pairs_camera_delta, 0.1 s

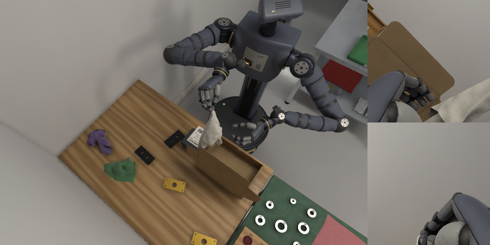R 110 -56 983, 3 99 11, -84 8 -54, 0, tips 14 42 125, 18 51 126, 5 47 126, -13 47 121, -27 49 110. L 240 42 1150, -98 -8 19, 16 -89 43, 40, tips 15 -19 124, 21 -74 126, 4 -74 125, -12 -74 122, -28 -77 109. Base. Camera 1386, -5 -44 -89

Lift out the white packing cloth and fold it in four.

R: position x=-1 y=+1 z=-1 rotation rx=+0.3 ry=+2.1 rz=+0.9 grip=+1 thumb thumb_x=+4 thumb_y=+27 thumb_z=-13 index index_x=+2 index_y=-16 index_z=-7 middle middle_x=+0 middle_y=-8 middle_z=-4 ring ring_x=+0 ring_y=+0 ring_z=+0 little little_x=+0 little_y=+0 little_z=+0 | L: position x=-2 y=-2 z=+0 rotation rx=+0.0 ry=-0.3 rz=-0.6 thumb thumb_x=+0 thumb_y=+0 thumb_z=+0 index index_x=+0 index_y=+0 index_z=+0 middle middle_x=+0 middle_y=+0 middle_z=+0 ring ring_x=+0 ring_y=+0 ring_z=+0 little little_x=+0 little_y=+0 little_z=+0
